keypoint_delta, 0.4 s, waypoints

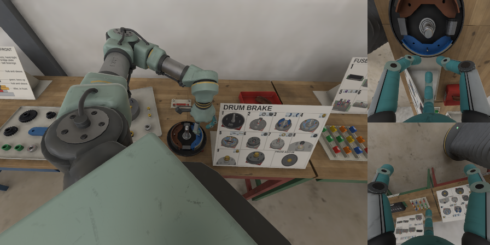R 522 219 -148, 0 100 0, -67 0 74, 142, tips 0 -82 147, 71 41 147, -71 41 147. L 76 528 361, 6 100 3, -48 0 88, 36, tips 0 26 147, 23 -13 147, -23 -13 147. Base. Head 48 54. Camera 677, 0 81 59, 100 0 0

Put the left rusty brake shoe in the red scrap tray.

R500500500 L474478505511501504485501485t500500500i500500500m500501500 B500500500
